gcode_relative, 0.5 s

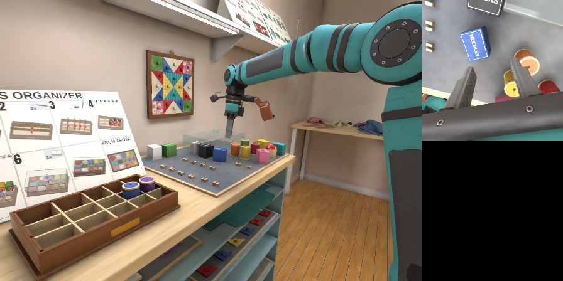R 540 -509 964, 8 6 -100, 11 -99 -5, 50. Camera 365 355 1136, 27 -94 -22, -96 -28 4

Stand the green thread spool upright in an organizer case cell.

G91 G1 X-28.3 Y-99.2 Z1.5 A-1.4 B2.2 C-7.8 S50.4
